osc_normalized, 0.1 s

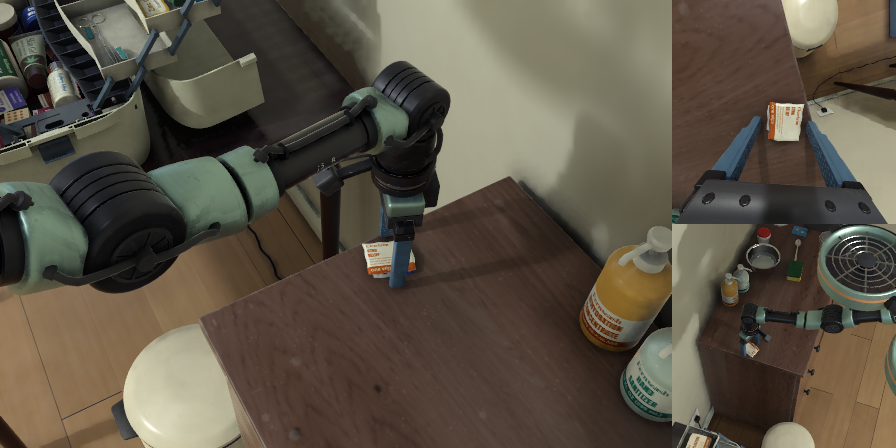R 388 456 816, 0 0 -100, -38 93 0, 66. Camera 456 -55 1510, -16 60 -78, 96 27 0

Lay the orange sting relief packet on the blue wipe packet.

[0.000, 0.000, 0.025, 0.000, 0.000, 0.000, -0.76]
